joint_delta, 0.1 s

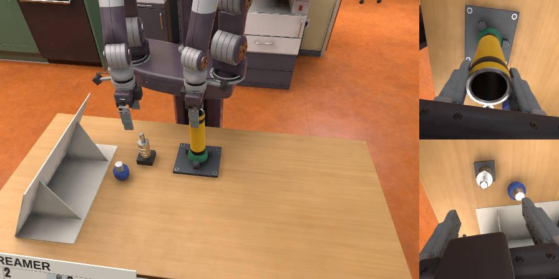R joints -24 -8 44 107 0 36 -81, 327 -69 233, 0 0 -100, 97 26 0, 94. L joints -15 -7 28 136 0 23 -69, 262 137 223, 0 0 -100, 99 10 0, 54. Torso joints 726. Base. Camera 978 395 893, -67 -20 -71, -29 96 1

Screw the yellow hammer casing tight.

L500500499500500501489490
